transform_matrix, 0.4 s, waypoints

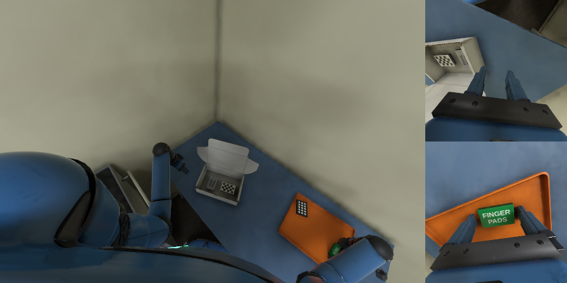R 328 -527 16, 0 0 -100, -82 57 0, 91. L 458 312 131, 17 -26 -95, 36 91 -19, 44. Base. Camera 104 23 893, 61 19 -77, 30 -95 0
right matrix: -0.568 -0.823 0.000 0.328 -0.823 0.568 -0.001 -0.527 0.001 0.000 -1.000 0.016; gripper: 0.091
left matrix: -0.918 0.358 0.168 0.458 0.309 0.914 -0.262 0.312 -0.247 -0.188 -0.951 0.131; gripper: 0.044
base: 0.000 0.000 0.000

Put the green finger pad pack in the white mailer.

right matrix: -0.568 -0.823 -0.001 0.327 -0.823 0.568 -0.001 -0.526 0.001 0.000 -1.000 0.016; gripper: 0.051
left matrix: -0.919 0.353 0.175 0.458 0.304 0.918 -0.255 0.311 -0.251 -0.181 -0.951 0.131
base: 0.000 0.000 -0.001
